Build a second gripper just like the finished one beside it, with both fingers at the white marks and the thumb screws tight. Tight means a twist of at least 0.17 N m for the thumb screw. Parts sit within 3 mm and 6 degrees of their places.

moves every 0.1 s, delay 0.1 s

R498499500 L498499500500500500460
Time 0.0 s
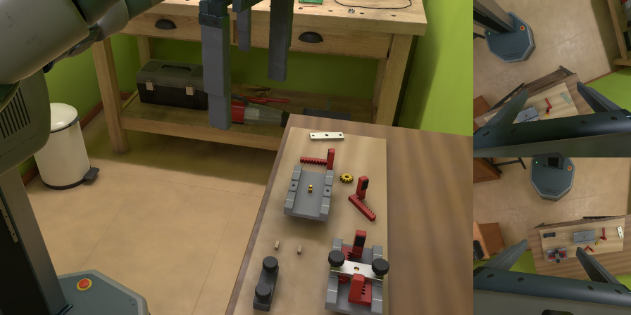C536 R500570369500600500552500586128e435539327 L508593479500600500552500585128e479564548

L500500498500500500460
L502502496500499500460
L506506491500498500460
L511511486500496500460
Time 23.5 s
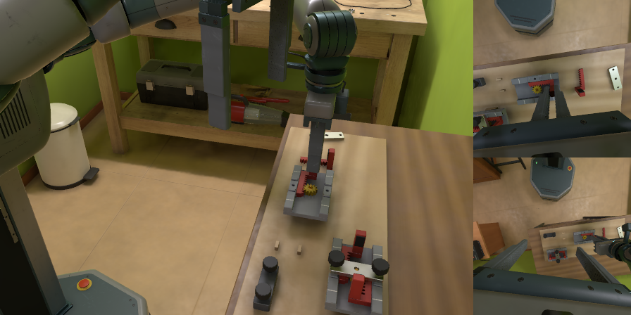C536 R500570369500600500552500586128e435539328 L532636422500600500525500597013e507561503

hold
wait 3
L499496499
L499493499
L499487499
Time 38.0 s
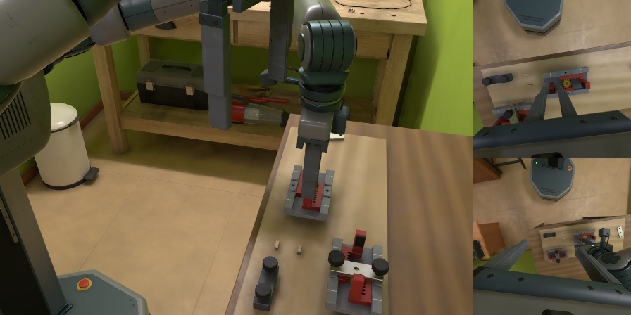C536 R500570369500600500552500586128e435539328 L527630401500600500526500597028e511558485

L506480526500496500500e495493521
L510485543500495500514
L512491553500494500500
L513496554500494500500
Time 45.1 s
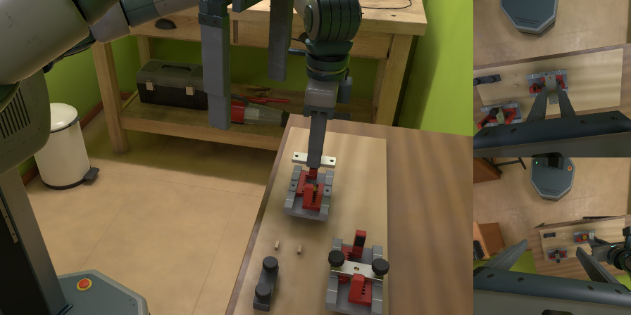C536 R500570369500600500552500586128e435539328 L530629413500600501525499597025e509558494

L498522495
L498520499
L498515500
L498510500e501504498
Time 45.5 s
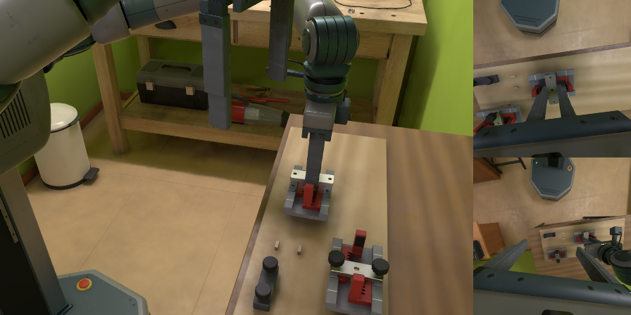C536 R500570370500600500552500586128e435539328 L530636411500600501525499597025e510561493

L499505499
L499501499
hold
hold
hold
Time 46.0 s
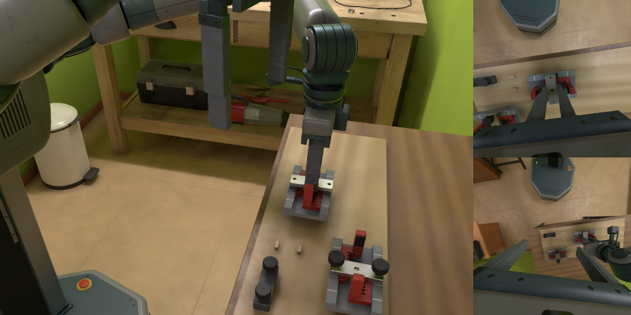C536 R500570369500600500552500586128e435539328 L530637411500600501525499597025e510561493

L498500500
hold
L498500501
L498500501
L498501501
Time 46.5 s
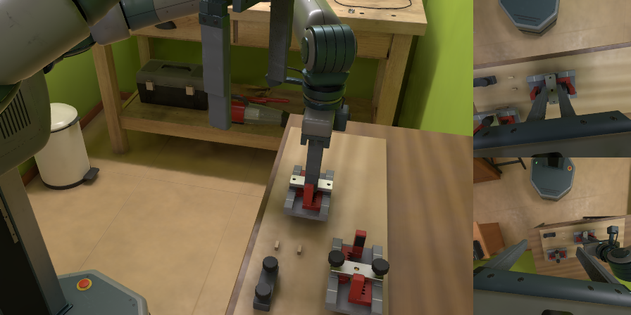C536 R500570369500600500552500586128e435539328 L530638412500600501525499597025e510562493

L498502500
L499502500
L499502500
L499501500
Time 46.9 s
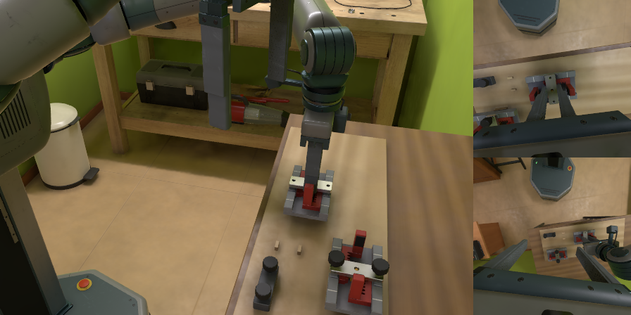C536 R500570369500600500552500586128e435539328 L530639412500600501525499597025e510562493

L499501500
hold
L498500500
hold
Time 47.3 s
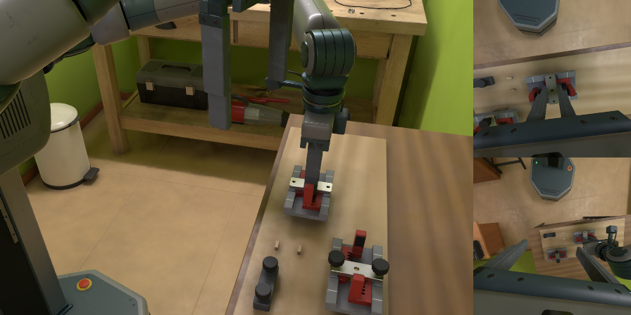C536 R500570369500600500552500586128e435539328 L530640412500600501525499597025e510563493

hold
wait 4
L499500500500500500514
L499500500500500500508
hold
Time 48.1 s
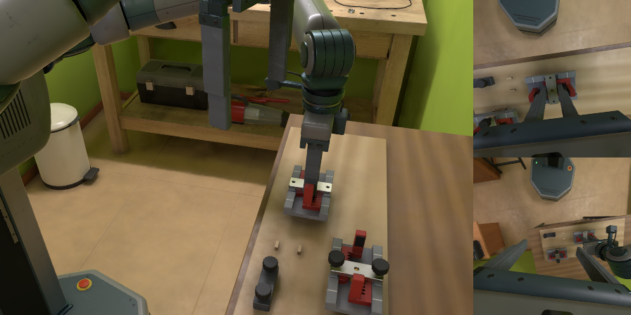C536 R500570369500600500552500586128e435539328 L530640412500600501525499597032e510563493

hold
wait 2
R498500500500499500460 L498497499
R499501500500498500460e499497501 L498495499
R499503500500496500460 L498492499
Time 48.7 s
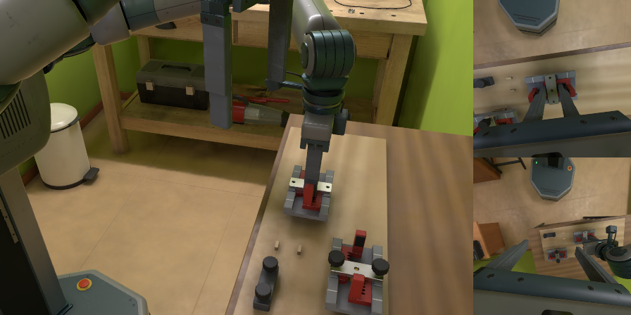C536 R500570369500600500551500586092e435539328 L530640412500600501525499597033e510563493

R499505499500494499460e498496498 L499489500
R500509499500492500473e497497497 L499486500
R501512499500490500500e496495497 L499482500
R501515500500487500500e497496498 L499479500
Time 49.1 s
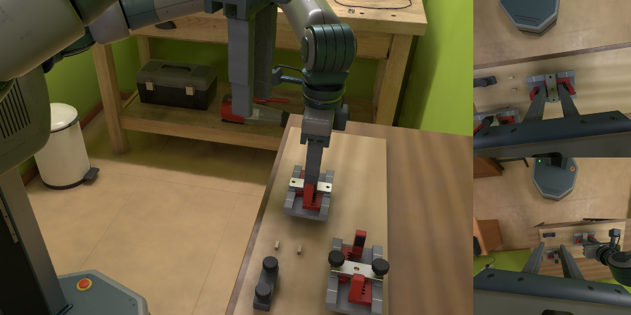C536 R500572369500600500545500589040e434537327 L530636412500600501525499597033e510561494

R502518500500485499500e497498498 L499477500499500500500
R502521500500482499500e498500497 L498475500
R502523499501480500500e499502496 L498474502
R502525499501478500500 L498474508
